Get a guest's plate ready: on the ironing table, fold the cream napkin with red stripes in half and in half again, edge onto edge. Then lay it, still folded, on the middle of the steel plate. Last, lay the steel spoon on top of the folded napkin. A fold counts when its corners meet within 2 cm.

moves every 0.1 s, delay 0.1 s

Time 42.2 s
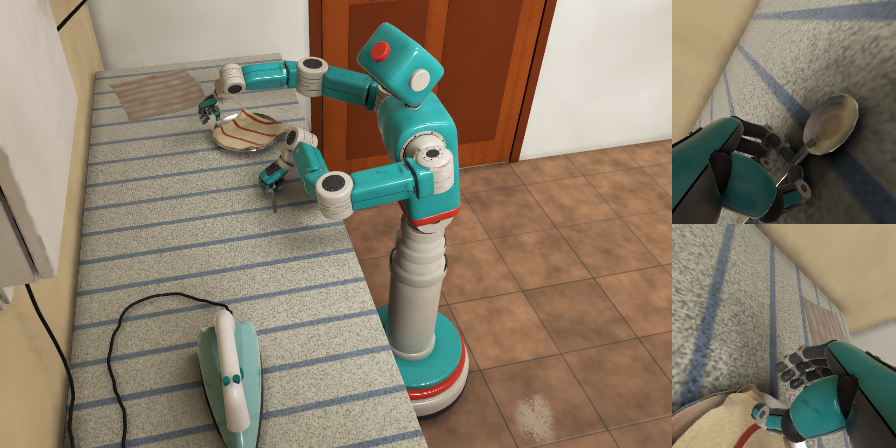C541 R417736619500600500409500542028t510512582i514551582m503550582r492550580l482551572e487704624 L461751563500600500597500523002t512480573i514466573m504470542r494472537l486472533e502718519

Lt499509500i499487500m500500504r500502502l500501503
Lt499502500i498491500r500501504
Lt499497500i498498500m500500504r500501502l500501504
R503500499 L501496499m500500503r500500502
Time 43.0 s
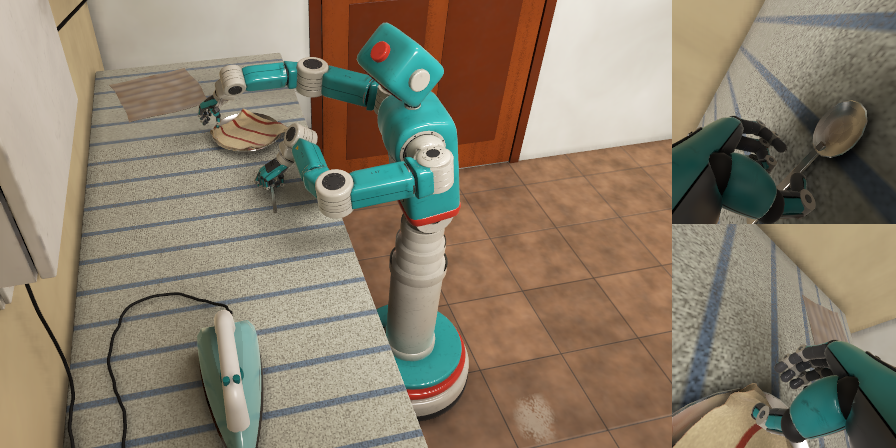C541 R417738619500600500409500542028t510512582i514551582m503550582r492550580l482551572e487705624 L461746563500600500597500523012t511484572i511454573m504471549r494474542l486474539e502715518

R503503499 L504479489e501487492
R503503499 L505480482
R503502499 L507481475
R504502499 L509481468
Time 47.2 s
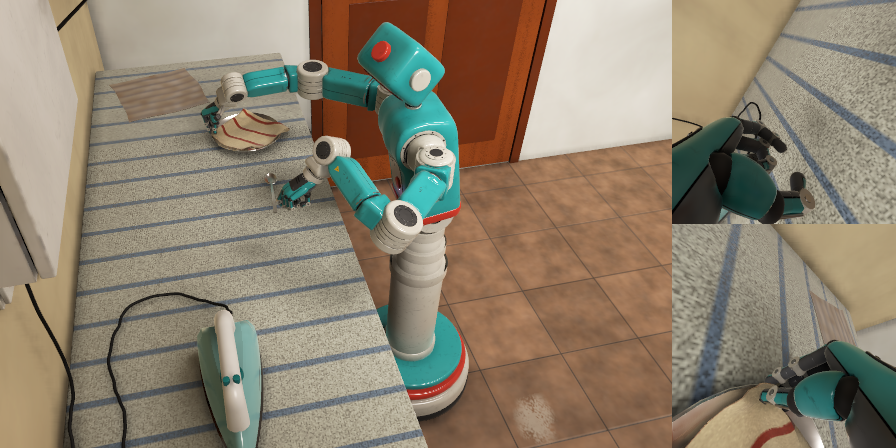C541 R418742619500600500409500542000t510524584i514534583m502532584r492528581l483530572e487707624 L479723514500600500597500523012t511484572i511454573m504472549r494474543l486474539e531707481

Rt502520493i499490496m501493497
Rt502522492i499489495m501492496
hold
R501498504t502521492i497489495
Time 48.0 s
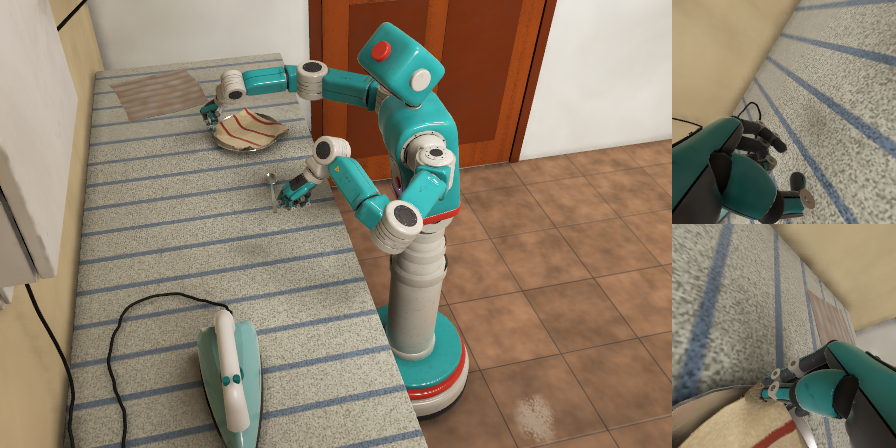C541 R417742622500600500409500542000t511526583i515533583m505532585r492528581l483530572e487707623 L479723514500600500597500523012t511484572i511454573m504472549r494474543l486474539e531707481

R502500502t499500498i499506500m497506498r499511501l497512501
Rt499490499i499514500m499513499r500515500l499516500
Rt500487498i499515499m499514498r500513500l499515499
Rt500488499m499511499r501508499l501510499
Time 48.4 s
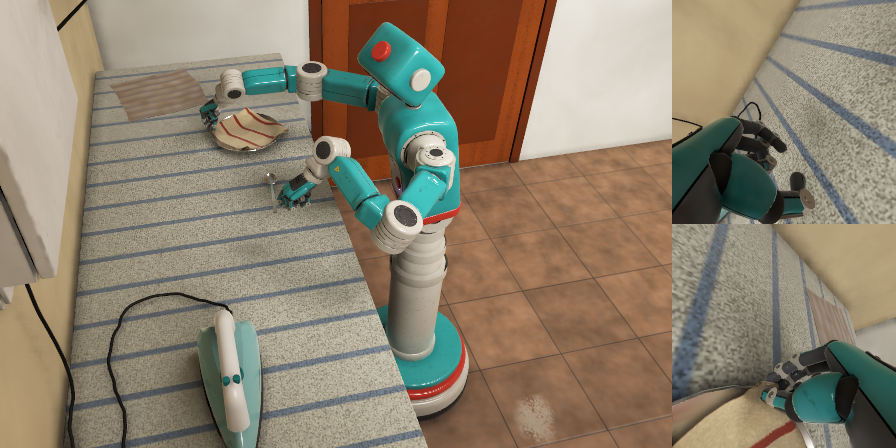C541 R416742623500600500409500542014t510520582i514544583m503543583r491542581l481544573e487707623 L479723514500600500597500523012t511484572i511454573m504472549r494474543l486474539e531707481

Rt500494500i500504500m499505500r500506499
Rt500499500
R503498500r500502500
R503492500
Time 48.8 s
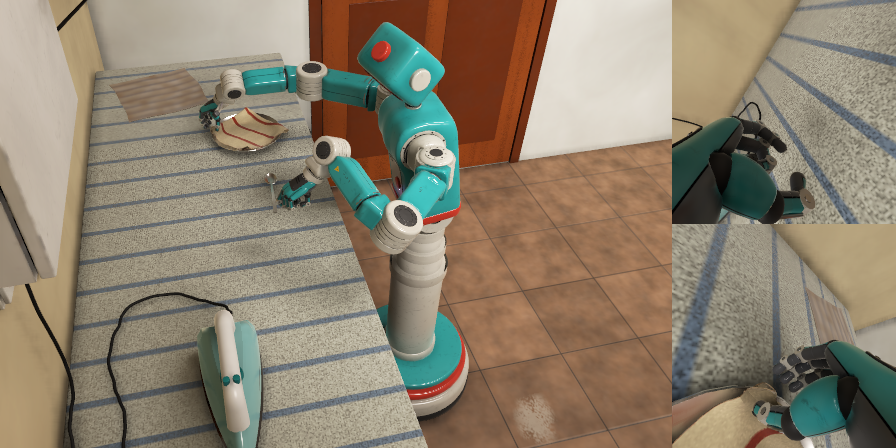C541 R416742623500600500409500542024t510514582i514548583m502548583r491548580l482549572e487707623 L479723514500600500597500523012t511484572i511454573m504472549r494474543l486474539e531707481

R503485499t500499500r500501500l500501500
R505477498t500499500
R507474497 L501500500
R507481498
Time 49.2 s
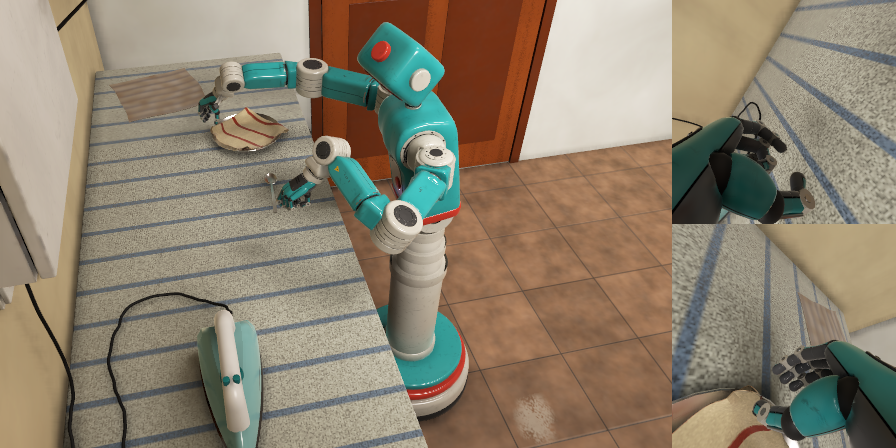C541 R417734622500600500409500542024t510514582i514548583m502548583r491549580l481550572e487704623 L479723514500600500597500523012t511484572i511454573m504472549r494474543l486474539e531707481

hold
hold
hold
hold
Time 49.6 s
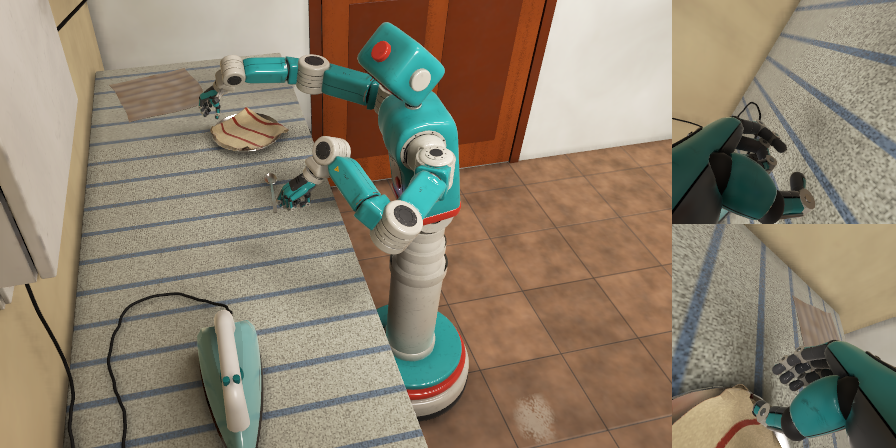C541 R417732622500600500409500542024t510514582i514548583m502548583r491549580l481550572e488703624 L479723514500600500597500523012t511484572i511454573m504472549r494474543l486474539e531707481

Ri500501500
Rt500498500i499504500m500498498r500499500
Rt499491501i498511500m501488491r501492497l501496499
Rt500484499i497517498m501482479r501482486l503485493
Rt500482497i497517497m501484474r502480473l505476480
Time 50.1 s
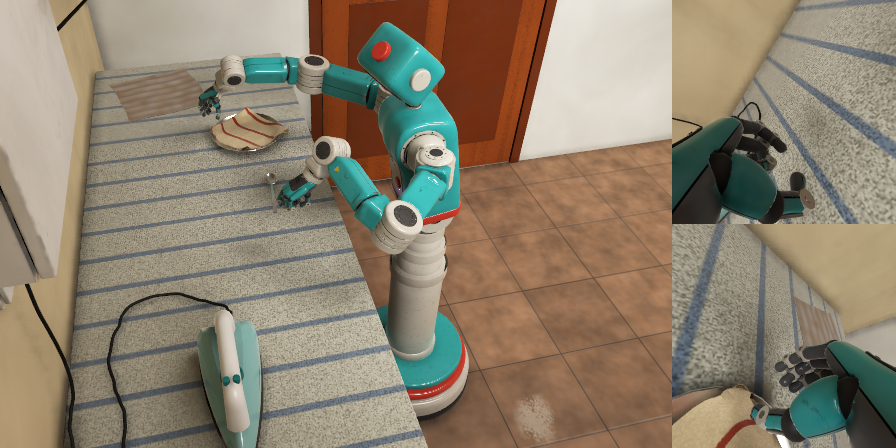C541 R417732622500600500409500542031t510506583i512558583m503536574r492540576l483544571e488703624 L479723514500600500597500523012t511484572i511454573m504472549r494474543l486474539e531707481

Rt500486497m501492478r502486471l503482472
Rt500492498i499506499r501495480l502491477
Rm500499495l500499486
Rm500500497r500499496
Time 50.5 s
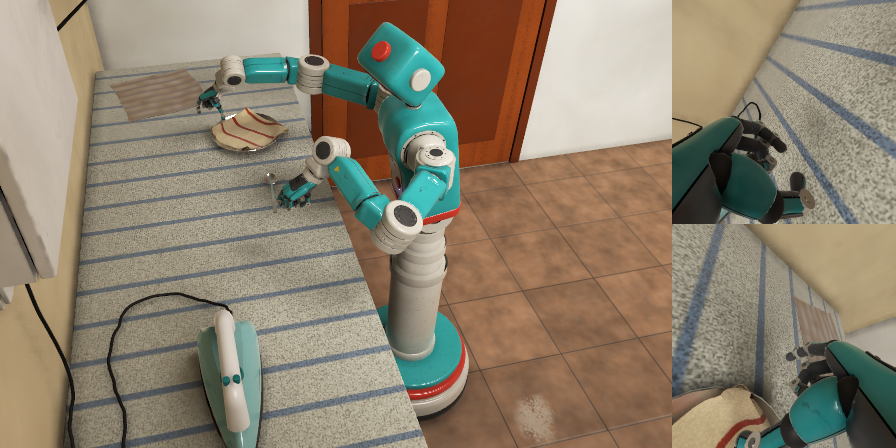C541 R417732622500600500409500542046t510493580i510570580m504528552r494526547l486525542e488703624 L479723514500600500597500523012t511484572i511454573m504472549r494474543l486474539e531707481

R505499497500499500500t500502499i499497498m500501497r500500497l500500497
R514498483500495500500t500509495i499488492m500501498
R525497469500491500500t500511493
R533497460500488501500t500510493i500490494
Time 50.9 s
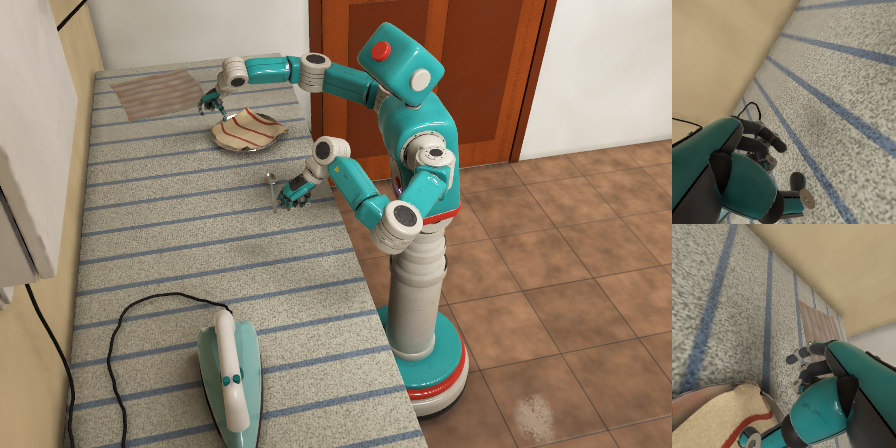C541 R422732616500600500407500536034t510500576i510559574m504529549r494526544l486526540e490703629 L479723514500600500597500523012t511484572i511454573m504472549r494474543l486474539e531707481

R536497456500486500500t500509496i501491498e508497512
R537498454500486500500t501510499i501495500e504494505
R537499454500486500500t500504500i500495500
R536501454500486500500t500502500i500496500
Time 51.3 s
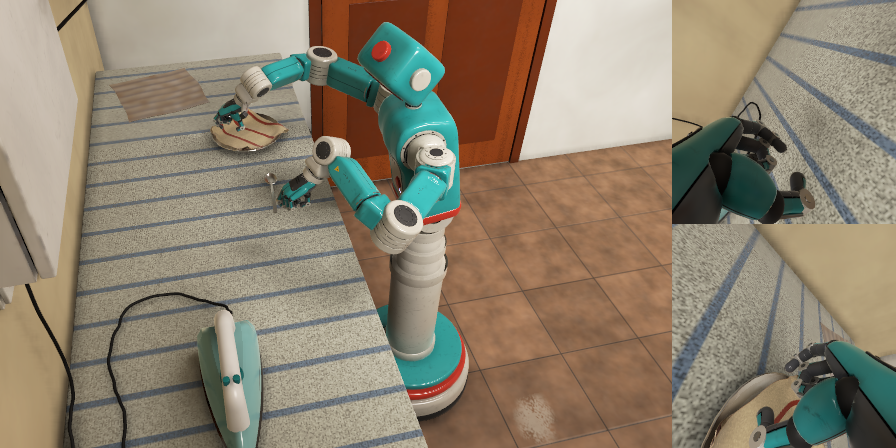C541 R436731597499600500402499517020t510511572i510551573m504529549r494526544l486526539e492701633 L479723514500600500597500523012t511484572i511454573m504472549r494474543l486474539e531707481

R535503455500487500500
R534507457500488499500t500501500
R532511460500488499500t500502500i500499500
R530514463499489500500t500500499i500499500
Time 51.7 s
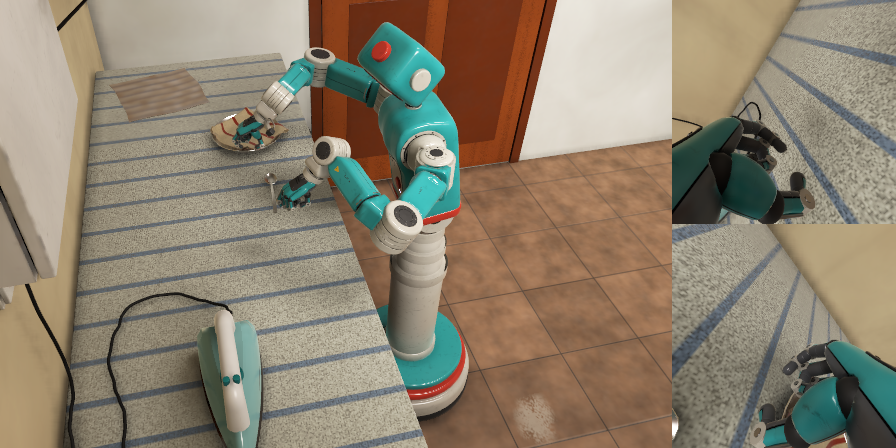C541 R450734579500600501400500499017t510511572i511548573m504529549r494526544l486526539e490701629 L479723514500600500597500523012t511484572i511454573m504472549r494474543l486474539e531707481

R528515465499490500500t501504499i501495499m500500499r500501499l500500499
R526517468500491500500t501502500i500500501m500499500l500501500e491503480 L501499501
R524517470500491500500i500501500
R517512479500493500500
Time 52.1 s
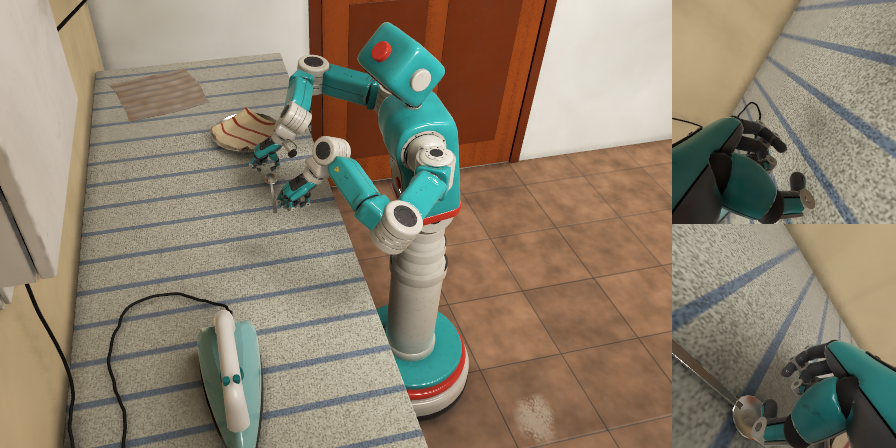C541 R460741565499600501401499486014t511514572i511547573m504528549r494527543l486526539e487703621 L479723514500600500597500523012t511484572i511454573m504472549r494474543l486474539e531707481

R508505491
Rm500501500l500499500
hold
hold
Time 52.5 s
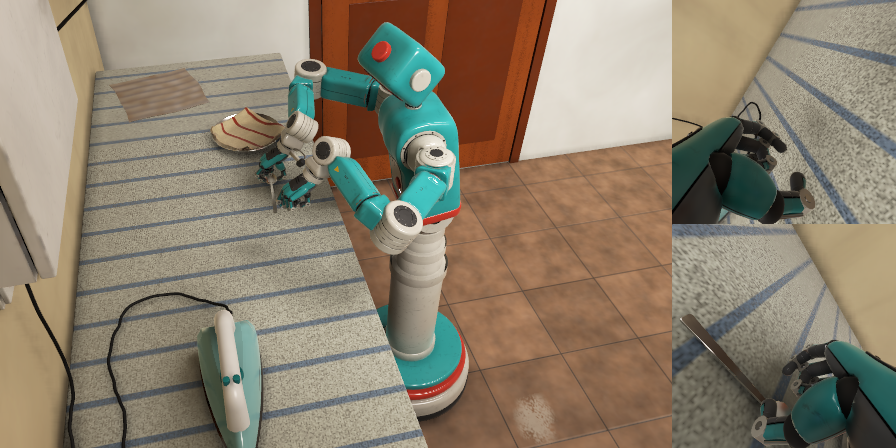C541 R462742563499600501401499483014t511514572i511548573m504529549r494527543l486526539e486704619 L479723514500600500597500523012t511484572i511454573m504472549r494474543l486474539e531707481

R501500501
hold
R501505501
R500512502499500499500
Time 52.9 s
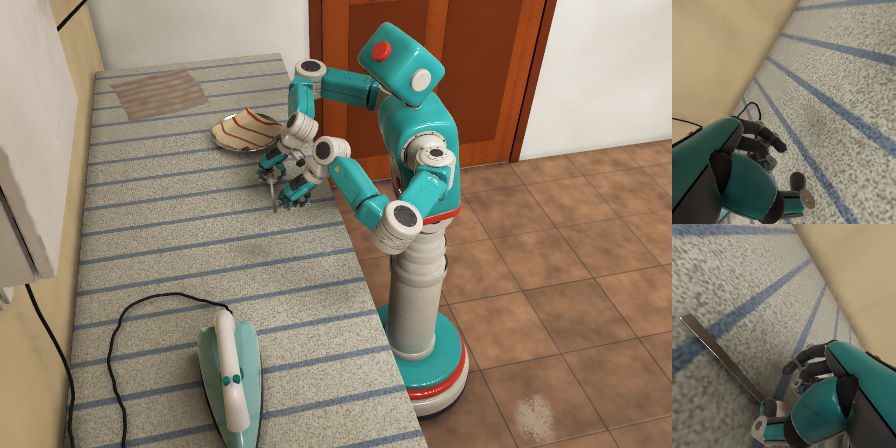C541 R462743563499600500401499483015t511514572i511548573m504529549r494527543l486525539e486704619 L479723514500600500597500523012t511484572i511454573m504472549r494474543l486474539e531707481

R499516502
R500516502
R501514501
R501511501
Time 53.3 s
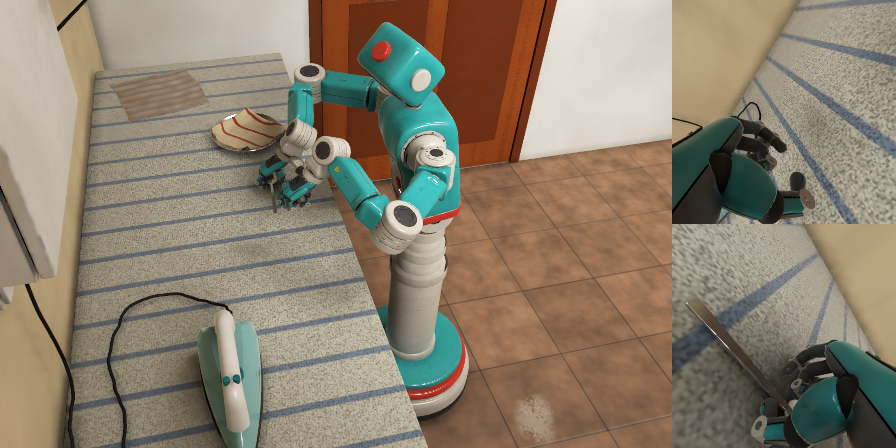C541 R461750563500600500401500483015t511514572i511548573m504529549r494527543l486525539e486708620 L479723514500600500597500523012t511484572i511454573m504472549r494474543l486474539e531707481

R501507501
hold
Ri500500501
Rt500502500i500499501
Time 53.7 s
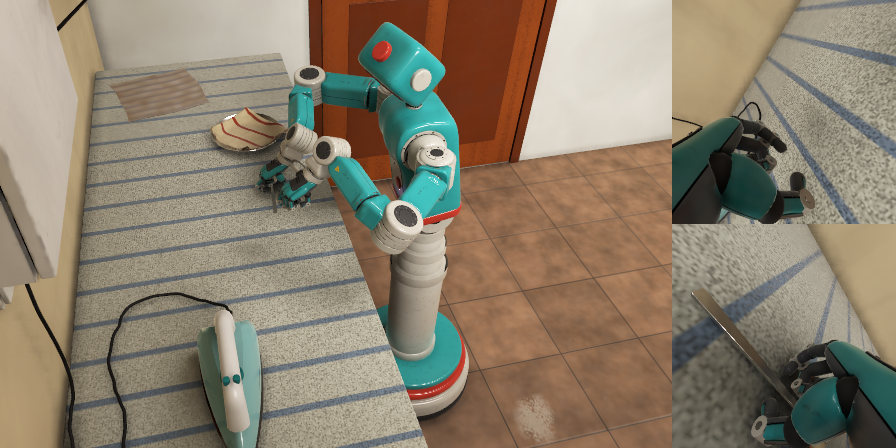C541 R461751563500600500401500483014t511514572i511548572m504529549r494527543l486525539e486709620 L479723514500600500597500523012t511484572i511454573m504472549r494474543l486474539e531707481

Rt500505500i500496501
hold
Rt500504501
Ri500496501
hold
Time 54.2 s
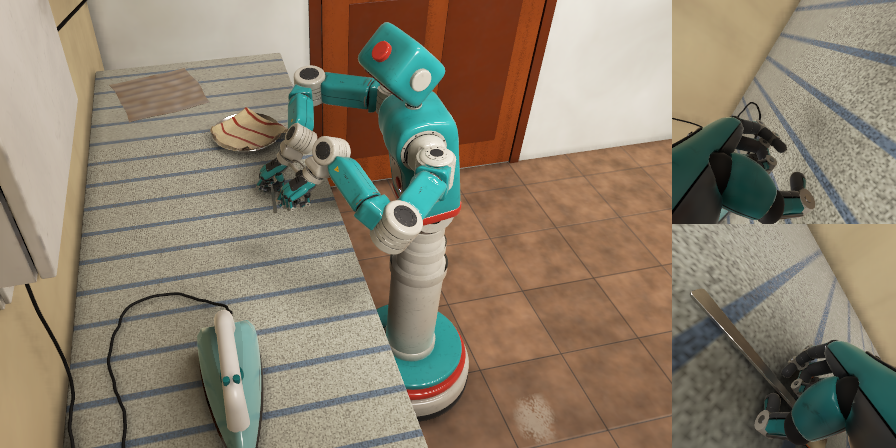C541 R461751563500600499401500483008t511518572i511544572m504529549r494527543l486525539e486709620 L479723514500600500597500523012t511484572i511454573m504472549r494474543l486474539e531707481

Rt500497500i500496501
Ri500496501
hold
Ri500496501
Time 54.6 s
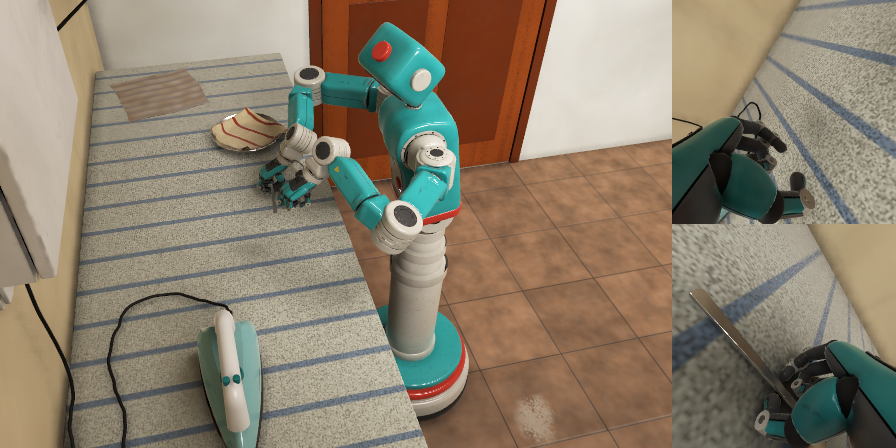C541 R461751563500600499401500483008t511517571i512540572m504529549r494527543l486525539e486709620 L479723514500600500597500523012t511484572i511454573m504472549r494474543l486474539e531707481

Rt500498501
Ri500497501
Ri500497501
Ri500497501
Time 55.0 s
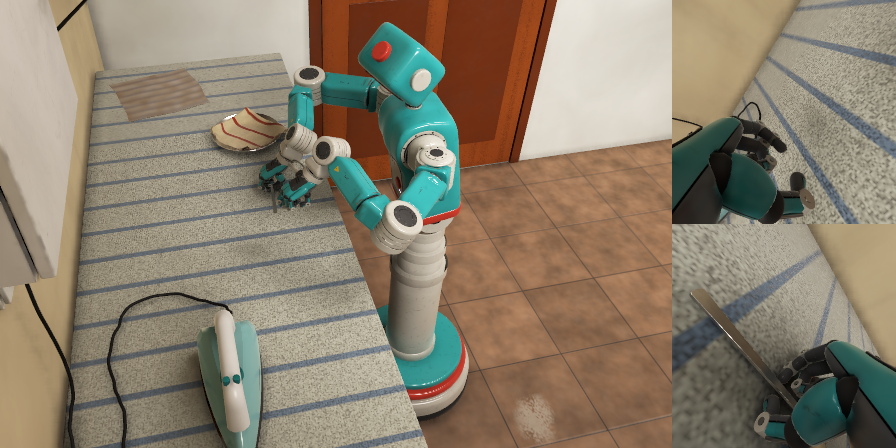C541 R461751563500600500401500483007t511516571i512537572m504529549r494527543l486525539e486709620 L479723514500600500597500523012t511484572i511454573m504472549r494474543l486474539e531707481

Ri500497501
Ri500497501
Rt500502501i500500501
Rt500506499i500498499m500500499l500500499
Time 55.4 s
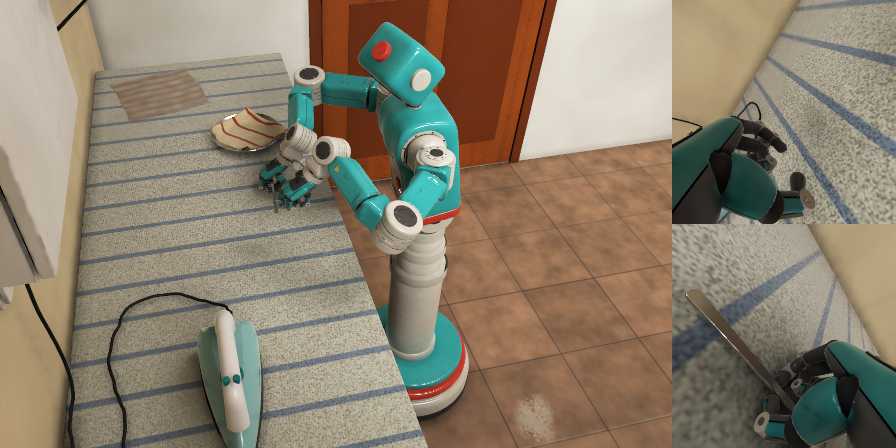C541 R461751563500600500401500483005t511517571i513534572m504529549r494527543l486525539e486709620 L479723514500600500597500523012t511484572i511454573m504472549r494474543l486474539e531707481

Rt501508498i501496497m500500498r500500498l501500498
R501499500t501508498
R501494500i501495499m500500498
R501489500m500500498r500500498l500500498
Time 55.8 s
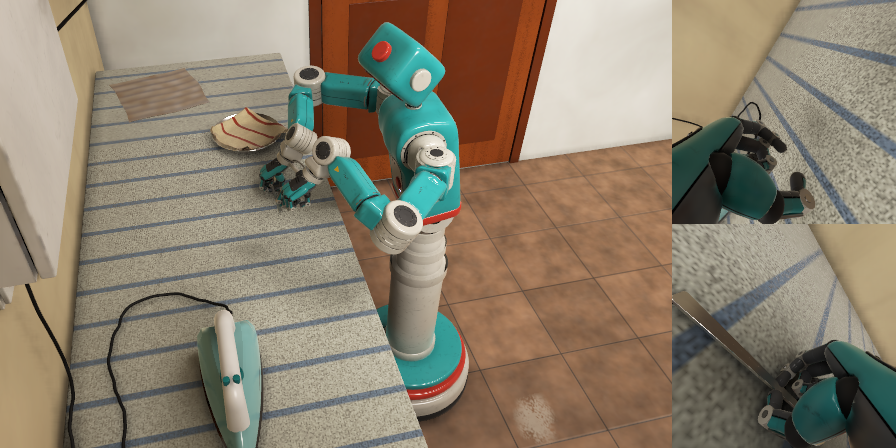C541 R461751563500600500401500483000t511521571i513533571m504529547r494527541l486525538e486709620 L479723514500600500597500523012t511484572i511454573m504472549r494474543l486474539e531707481

R501486501m500500498
R501482501t501506498i500493496m500500498r500500498
R501478501
R501474501t502507498m500500498r500500498l500501498
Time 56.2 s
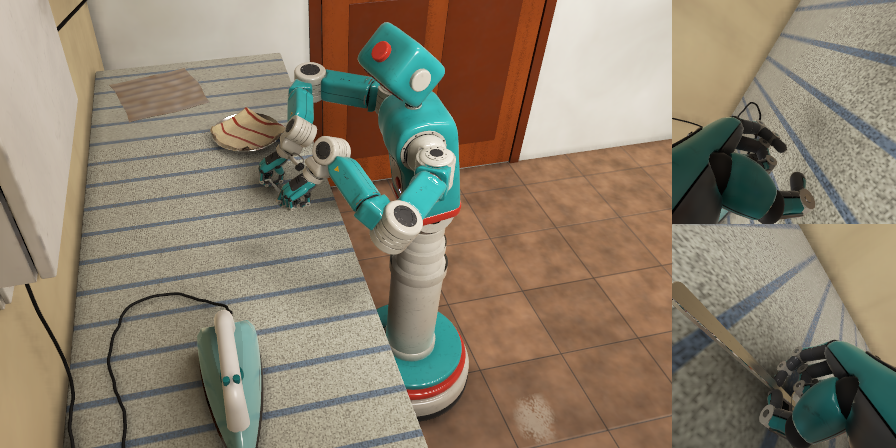C541 R461744563500600500401500483000t511521571i513533573m504529545r494527539l486525536e486705620 L479723514500600500597500523012t511484572i511454573m504472549r494474543l486474539e531707481

R501472501e501484499 Le498500501
R501478501
Rm500500498r500501499l500501499
hold
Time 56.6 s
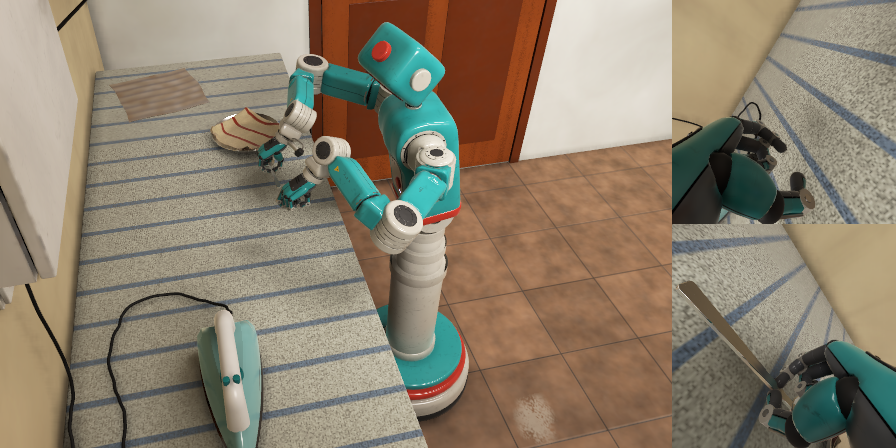C541 R461735563500600500401500483000t511521572i513533573m504529543r494527538l486527534e487700620 L479723514500600500597500523012t511484572i511454573m504472549r494474543l486474539e531707481

hold
hold
hold
R500500501
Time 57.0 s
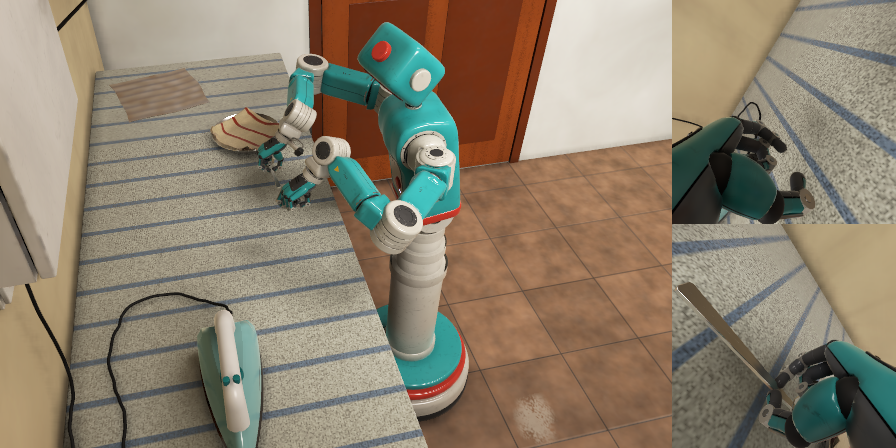C541 R461736563500600500401500483000t511521572i513533573m504529542r494528537l486527534e487700620 L479723514500600500597500523012t511484572i511454573m504472549r494474543l486474539e531707481

hold
hold
hold
R493498521500493500500
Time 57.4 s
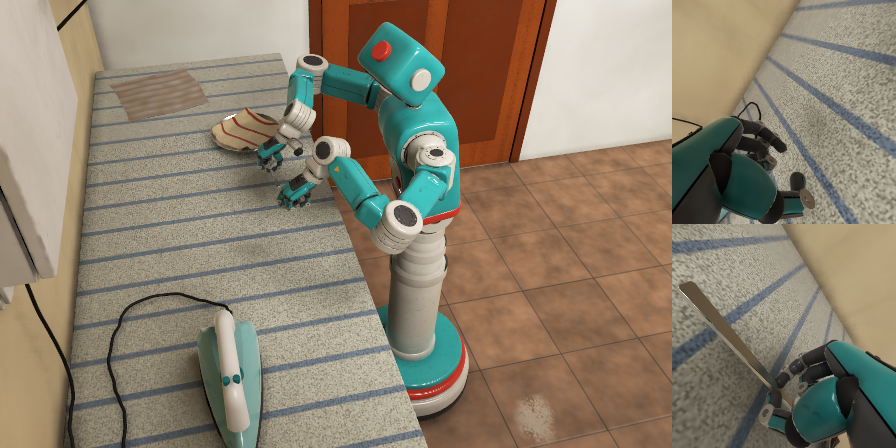C541 R461736563500600500401500483000t511521572i513533573m504529542r494528537l486527534e487701620 L479723514500600500597500523012t511484572i511454573m504472549r494474543l486474539e531707481

R485497542500484500500
R481497553500480500500
R481498553500480500500
R481499552500480500500
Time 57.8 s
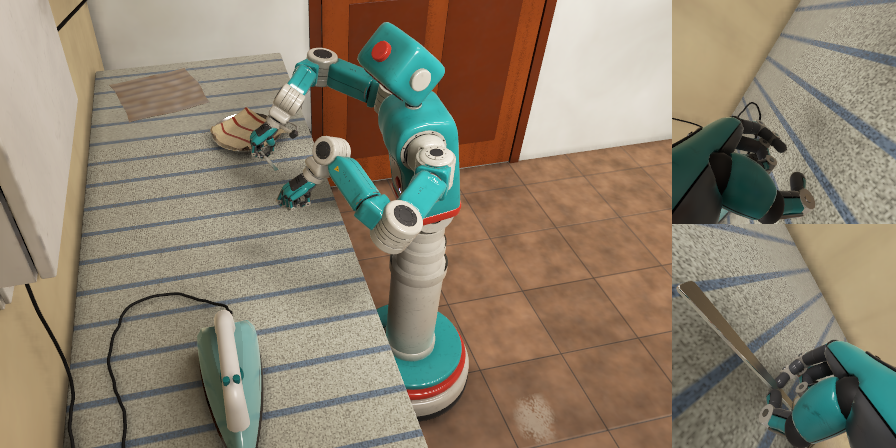C541 R454735582501600500409501459000t511521572i513533573m504529542r494528537l486527534e495704637 L479723514500600500597500523012t511484572i511454573m504472549r494474543l486474539e531707481

R481500551500480501500
R481500550500483501500
R482501549501487500500
R483502547501489500500
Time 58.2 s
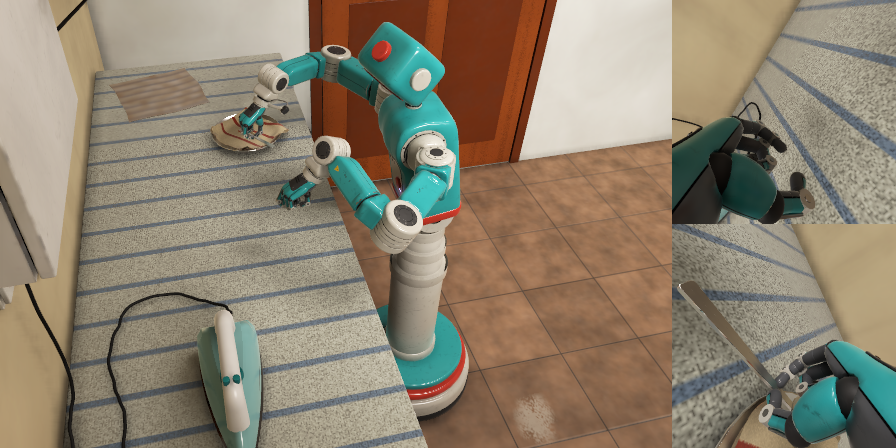C541 R446735603501600499421500439000t511521572i513533573m504529542r494528537l486527534e503706645 L479723514500600500597500523012t511484572i511454573m504472549r494474543l486474539e531707481

R484504544501490501500
R485505541500491501500
R487508538501490500500
R490514531501489500500
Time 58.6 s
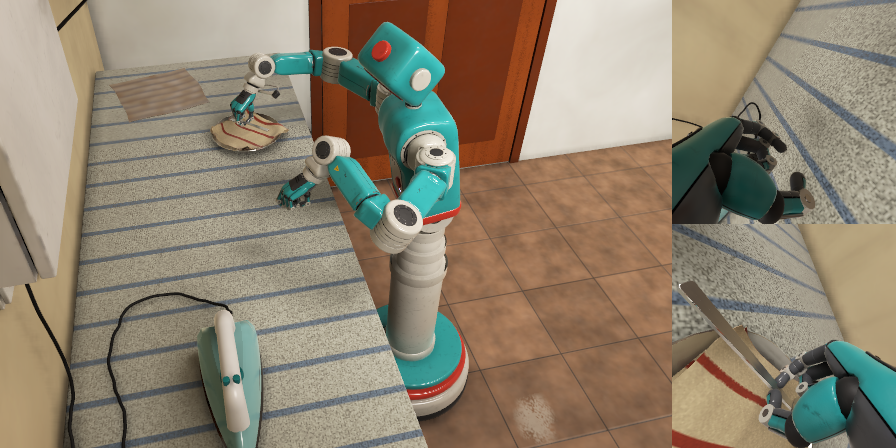C541 R439738621501600500430500429000t511521572i513533573m504529542r494528537l486527534e502708645 L479723514500600500597500523012t511484572i511454573m504472549r494474543l486474539e531707481

R493519522500490501500
R496521512500494501500
R500519504
R502516500501499500500
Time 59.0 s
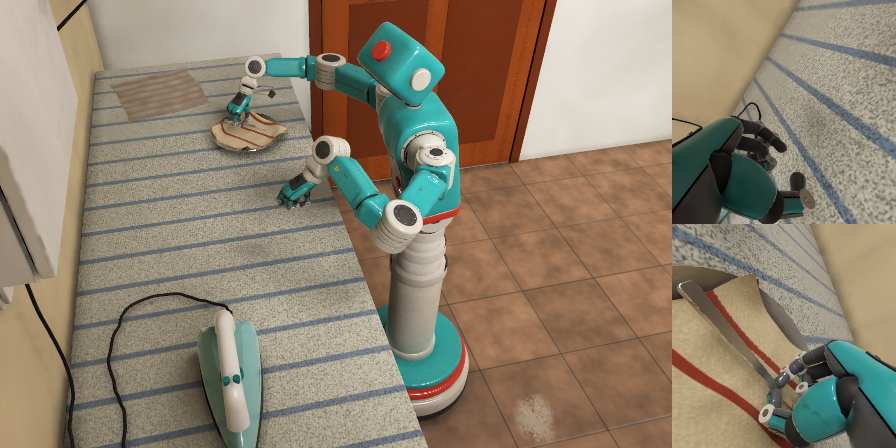C541 R436746627501600499437500423000t511521572i513533573m504529542r494528537l486527534e499711642 L479723514500600500597500523012t511484572i511454573m504472549r494474543l486474539e531707481

R502512499
R502507499
hold
hold
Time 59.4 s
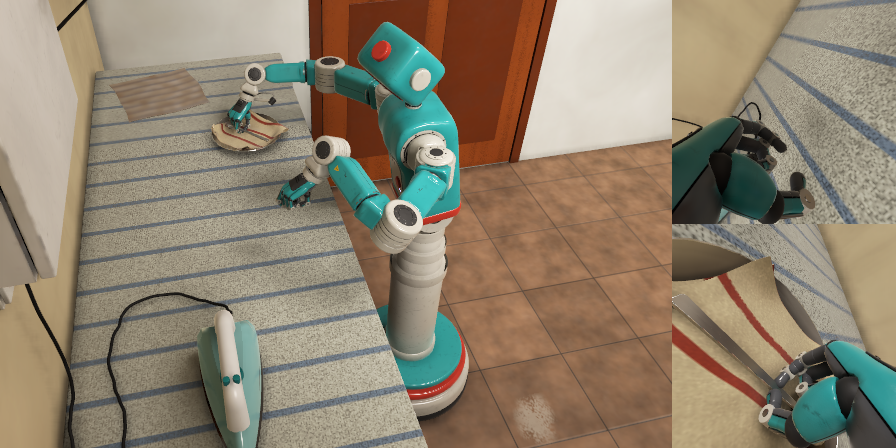C541 R436750627501600500437500422000t511521572i513533573m504529542r494528537l486527534e499713642 L479723514500600500597500523012t511484572i511454573m504472549r494474543l486474539e531707481

hold
hold
R502499498
hold
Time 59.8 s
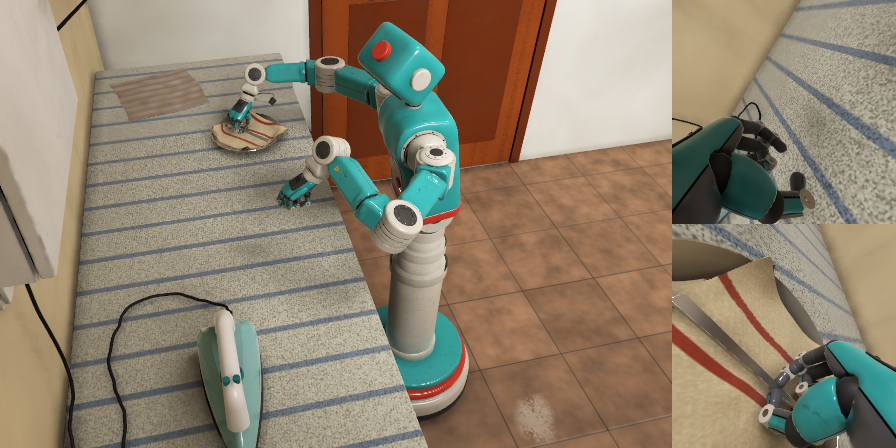C541 R436750627501600500437500422000t511521572i513533573m504529542r494528537l486527534e499713642 L479723514500600500597500523012t511484572i511454573m504472549r494474543l486474539e531707481

hold
hold
Rt501507498i501495497
Rt500502499i500502499m500500503r500500502l500500502
